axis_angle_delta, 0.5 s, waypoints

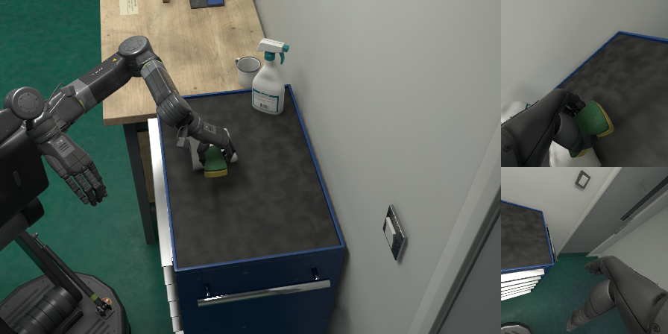R 365 58 316, 0 0 -100, 100 0 0, 96, tips 15 -12 123, 21 106 124, 4 106 125, -13 107 122, -28 104 102. L 433 456 78, 0 0 -100, -75 -66 0, 43, tips 16 -15 125, 21 -74 126, 4 -73 126, -12 -69 122, -28 -69 109. Camera 1183 -471 1377, -38 55 -74, 82 57 1

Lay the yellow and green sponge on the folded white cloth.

right position: -0.1 0.0 0.0; rotation: -0.47 -0.88 0.00 0.1
left position: -6.8 6.9 -2.1; rotation: 0.11 0.25 -0.96 1.0; gripper: 2.8; thumb: -0.1 -0.8 -0.1; index: 0.0 0.4 -0.1; middle: 0.0 0.2 0.0; ring: 0.0 0.2 0.0; little: 0.0 0.0 0.0
